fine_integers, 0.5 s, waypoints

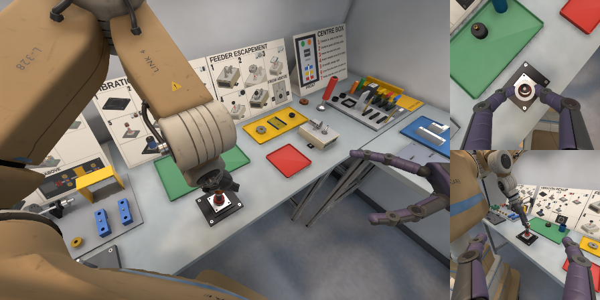R 369 -129 261, -16 95 -26, 99 15 -5, 126, tips 0 -74 146, 0 74 147. L 331 160 108, 37 6 -93, 16 -99 0, 27, tips 0 22 146, 0 -21 146. Base. Camera 92 31 549, 62 28 -73, 41 -91 0
36881,-12853,26095,-12901,-14479,-9320,12610,0,-7438,14612,0,7362,14674,33145,16013,10825,-30446,-2455,-5966,2656,0,2171,14578,0,-2145,14620,0,0,0

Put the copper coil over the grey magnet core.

36867,-12871,26095,-12905,-14491,-9320,12610,0,-7437,14613,0,7361,14675,33018,16156,9902,-30449,-2451,-5949,1209,0,826,14084,0,-293,13948,-24,46,-10
